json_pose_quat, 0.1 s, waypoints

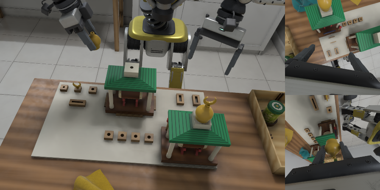R 341 -231 265, 0 42 -91, -100 0 0, 46. L 395 129 258, 30 -17 -94, -50 -87 0, 110. Base. Camera 925 -79 701, -65 2 -76, -4 100 6
{"right": {"position": [0.341, -0.231, 0.265], "rotation": [0.152, -0.692, 0.689, 0.154], "gripper": 0.046}, "left": {"position": [0.395, 0.129, 0.258], "rotation": [0.047, 0.951, -0.254, 0.168], "gripper": 0.110}, "base": [0.000, 0.000, 0.000]}

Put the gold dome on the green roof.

{"right": {"position": [0.364, -0.163, 0.273], "rotation": [0.154, -0.692, 0.688, 0.154], "gripper": 0.036}, "left": {"position": [0.395, 0.129, 0.257], "rotation": [0.045, 0.952, -0.250, 0.169]}}
